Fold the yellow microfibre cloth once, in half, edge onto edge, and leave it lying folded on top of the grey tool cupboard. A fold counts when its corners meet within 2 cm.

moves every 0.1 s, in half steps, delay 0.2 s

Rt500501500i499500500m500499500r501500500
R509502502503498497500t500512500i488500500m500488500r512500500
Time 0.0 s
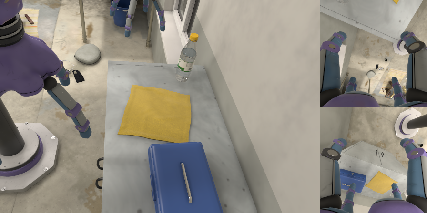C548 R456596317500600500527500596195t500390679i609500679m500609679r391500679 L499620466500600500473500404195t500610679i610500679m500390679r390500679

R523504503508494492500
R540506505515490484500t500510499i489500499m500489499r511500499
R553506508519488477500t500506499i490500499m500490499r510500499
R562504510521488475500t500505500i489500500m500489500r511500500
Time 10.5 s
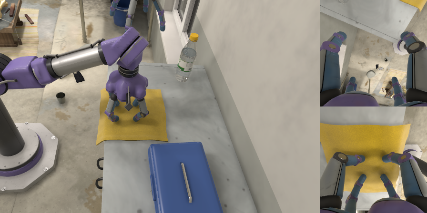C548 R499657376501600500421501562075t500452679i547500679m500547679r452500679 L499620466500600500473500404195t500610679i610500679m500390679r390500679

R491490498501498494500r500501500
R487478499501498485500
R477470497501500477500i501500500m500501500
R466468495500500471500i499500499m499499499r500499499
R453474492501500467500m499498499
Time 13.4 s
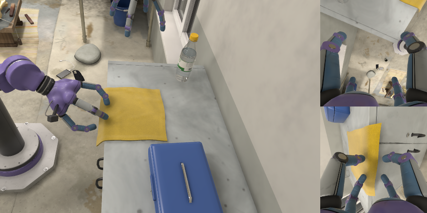C548 R477664373580559501453563562076t500452679i548500679m500548679r452500679 L499620466500600500473500404195t500610679i610500679m500390679r390500679

R502494500500500502500t500505500i496500500m500495500r504500500
R500494500499500504500i496500500m500496500r504500500
R498494500499500504500t500501500i498500500m500498500r502500500
R498494500499500504500t500510496i485500495m500485495r515500495
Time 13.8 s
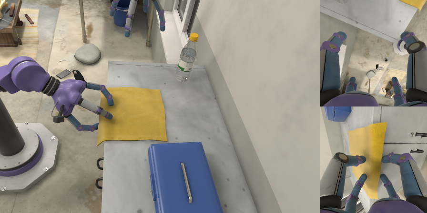C548 R479663374580560502452562562067t500457678i543500678m500543678r457500678 L499620466500600500473500404195t500610679i610500679m500390679r390500679

R498494500499500504500t500505500i496500500m500496500r503500500
R500494500501500504500t500502502i499500502m500498502r501500502
R500494498501500504500t500500502i502500503m500501503r498500503
R498494498499500504500t500503500i498500501m500497501r502500501
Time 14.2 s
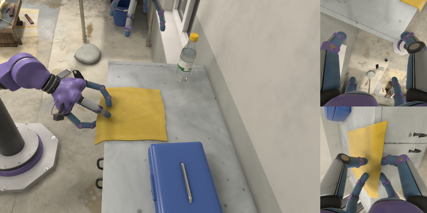C548 R478662374578562502450561561053t500463677i536500677m500536677r464500677 L499620466500600500473500404195t500610679i610500679m500390679r390500679

R498496500499500506500t500505500i495500500m500495500r505500500
R498496500t500505500i495500500m500495500r505500500
R500494498501502504500t500504500i495500500m500495500r505500500
R498494500499500504500t500504500i495500500m500495500r505500500
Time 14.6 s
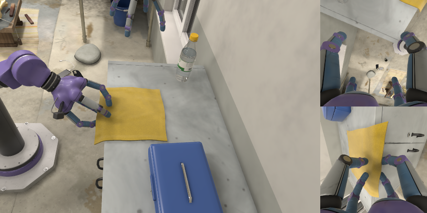C548 R478660374576565502448559561048t500466679i535500679m500534679r465500679 L499620466500600500473500404195t500610679i610500679m500390679r390500679

R498492502499500504500t500505500i495500500m500495500r505500500
R498494500501500504500i495500500m500495500r505500500
R498494498501500504500t500503499i495500498m500495498r504500498
R498494498499500504500t500510495i485500493m500484492r515500493
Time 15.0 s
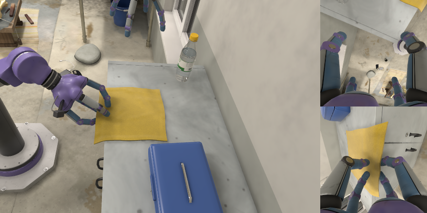C548 R477659374574567501447558561037t500472679i529500679m500528679r471500679 L499620466500600500473500404195t500610679i610500679m500390679r390500679

R498494500499500504500t500504500i496500500m500495500r504500500
R500494500501500506500m500500502r500500502
R500494498t500499503i502500504m500503504r498500504
R498496498498500502500t500503501i498500501m500498501r502500501
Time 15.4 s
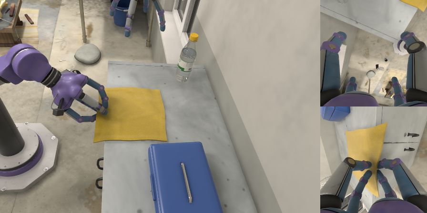C548 R477658373572569501445556561020t500478677i520500676m500519676r479500676 L499620466500600500473500404195t500610679i610500679m500390679r390500679

R496498501t500504500i496500500m500496500r504500500
R498498500t500505500i495500500m500495500r505500500
R498498498t500505500i495500500m500495500r505500500
R500498500t500505500i495500500m500495500r505500500
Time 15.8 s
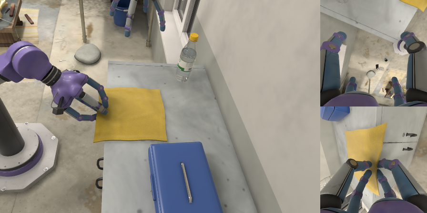C548 R476657373571571501444556561018t500481679i520500679m500518679r480500679 L499620466500600500473500404195t500610679i610500679m500390679r390500679

Rt500505500i494500500m500495500r505500500
R502498500t500505500i494500500m500494500r505500500
Rt500506499i493499499m500494499r506501499
R500500500t500507499i492499499m499492499r507501499
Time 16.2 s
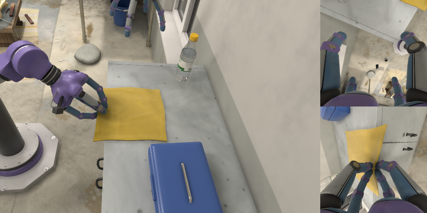C548 R476657373571571501444556561009t500486680i515501680m500514680r484499680 L499620466500600500473500404195t500610679i610500679m500390679r390500679

Rt500508498i497499498m499491500r508502498
Rt500509498m499490499r509502498
Rt500507497i491498496m499491495r512502498
Rt500515491i476497487m499475486r523502486
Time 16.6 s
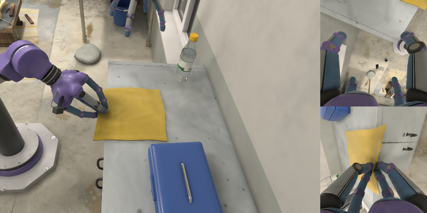C548 R476657373571571501444556561003t500489681i516503681m501512684r485498682 L499620466500600500473500404195t500610679i610500679m500390679r390500679

Rt500524484i462497477m498461476r535502475
Rt500528481i457497470m498454470r540502468
hold
Rt500529480m498456469
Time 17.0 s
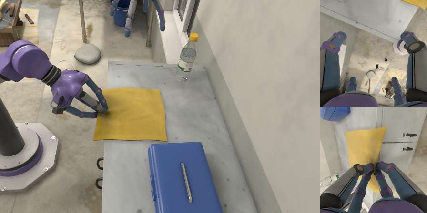C548 R476657373571571501444556561000t500490681i514502681m502510683r488496682 L499620466500600500473500404195t500610679i610500679m500390679r390500679

Ri458499469
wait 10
R504496501500500510500
R508492500501500520500
R515486501500500527500
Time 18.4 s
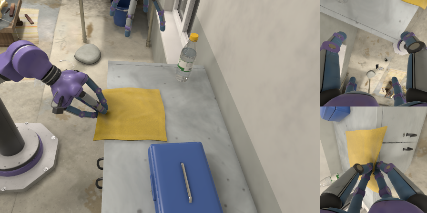C548 R476657373570571501443555561000t500489681i514501682m502508683r488496682 L499620466500600500473500404195t500610679i610500679m500390679r390500679

R517484502499500533500
R521484503500500535500
R524484505500500535500
R530484505500500537500
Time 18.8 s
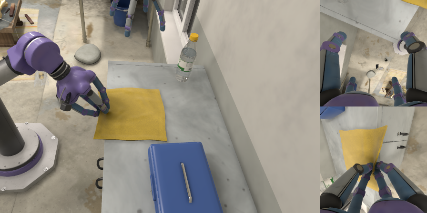C548 R479655374554584501433542561000t500489681i514501682m502509683r488496682 L499620466500600500473500404195t500610679i610500679m500390679r390500679

R538484506498502537500
R553488506497502533500
R566492510498500529500
R572494510500500525500
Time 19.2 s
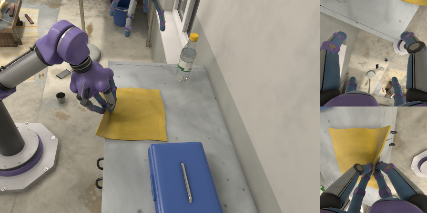C548 R485652374530595501425523562000t500490681i514502682m502509683r488496682 L499620466500600500473500404195t500610679i610500679m500390679r390500679

R572496510499500521500
R570498511500500516500
R570500509499500513500
R555500508498500509500
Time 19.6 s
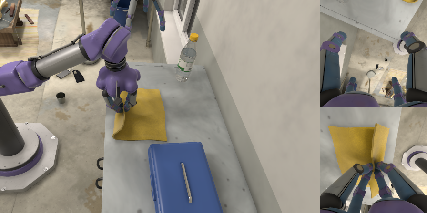C548 R500651377512599501421509561000t500490681i514502682m502509683r488496682 L499620466500600500473500404195t500610679i610500679m500390679r390500679

R538500506499500504500
R519500502
hold
hold
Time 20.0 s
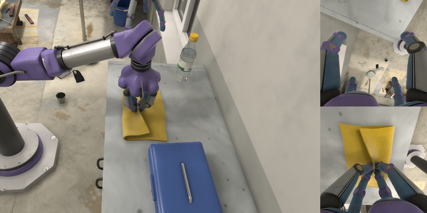C548 R510651378504600501421503561000t500490681i514502682m502509683r488496682 L499620466500600500473500404195t500610679i610500679m500390679r390500679

hold
hold
hold
hold
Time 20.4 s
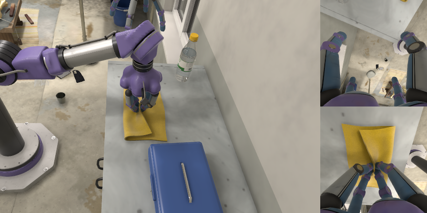C548 R510651378505600501421504561000t500490681i514502682m502509683r488496682 L499620466500600500473500404195t500610679i610500679m500390679r390500679

hold
hold
hold
R511504502499500504500
R521508501499500506500
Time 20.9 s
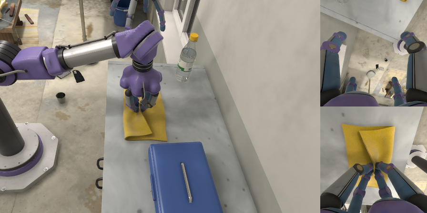C548 R510651378505600501421504561000t500490681i514502682m502509683r488496682 L499620466500600500473500404195t500610679i610500679m500390679r390500679

R530508503499500506500
R531508503499500506500
R534506505499500506500
R534506505499500504500
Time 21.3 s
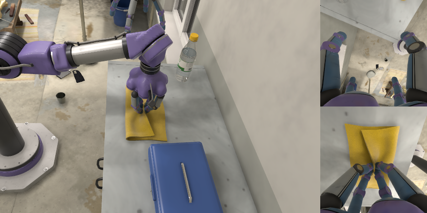C548 R516653378499600500421500561000t500490681i514502682m502509683r488496681 L499620466500600500473500404195t500610679i610500679m500390679r390500679

R528504504
R519502504
R511500502
R504500501
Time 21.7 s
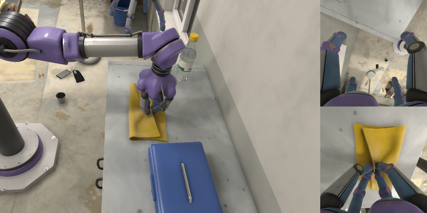C548 R521654379497600500421497561000t500490681i514502682m502509683r488496681 L499620466500600500473500404195t500610679i610500679m500390679r390500679

hold
hold
R502494500501500496500
R502488500500500490500
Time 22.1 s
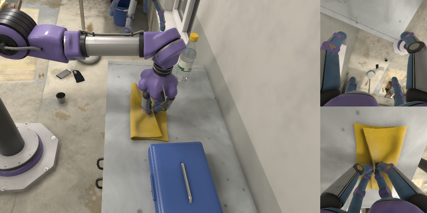C548 R522654379498600500421498561000t500490681i514502682m502509683r488496681 L499620466500600500473500404195t500610679i610500679m500390679r390500679

R502482500500500484500
R502480502502500481500
R502482502500500484500
R502488502500500490500
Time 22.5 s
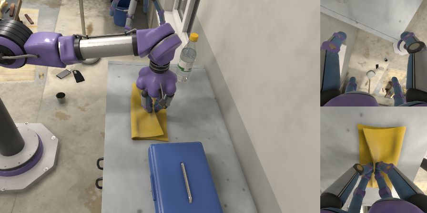C548 R523650379509600500421507561000t500490681i514502682m502509683r488496682 L499620466500600500473500404195t500610679i610500679m500390679r390500679

R502494502501500496500
hold
hold
hold
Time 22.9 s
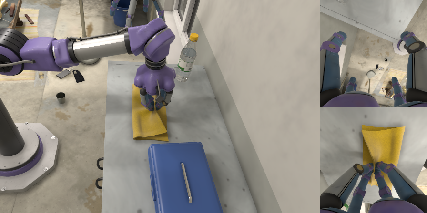C548 R524649379514599500422510561000t500490681i514502682m502509683r488496682 L499620466500600500473500404195t500610679i610500679m500390679r390500679

R500500498506504501500
R500498498515506501500
R502494498519508502500
R502492498521508503500
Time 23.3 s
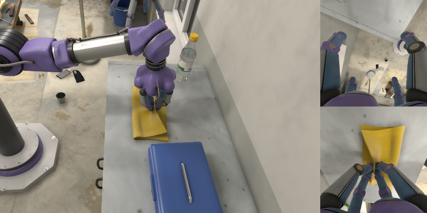C548 R523649379513599505423507563000t500490681i514502682m502509683r488496682 L499620466500600500473500404195t500610679i610500679m500390679r390500679

R500494498521508503500
R499496496517508502500
R500498498511504502500
hold
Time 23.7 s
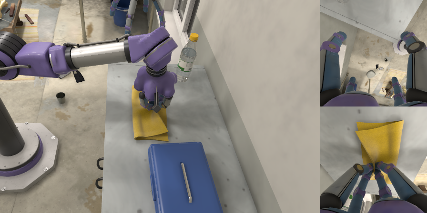C548 R523647379512598518427496568000t500490681i514502682m502509683r488497682 L499620466500600500473500404195t500610679i610500679m500390679r390500679

hold
hold
hold
R504504499496500499500
R506510501491500498500
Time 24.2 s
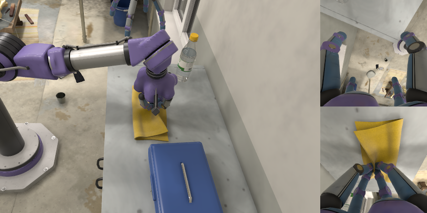C548 R523647379512597520427494568000t500490681i514502682m502509683r488497682 L499620466500600500473500404195t500610679i610500679m500390679r390500679

R505514505489498498500
R505516503485496497500
R505516503483496498500
R503516503481496498500
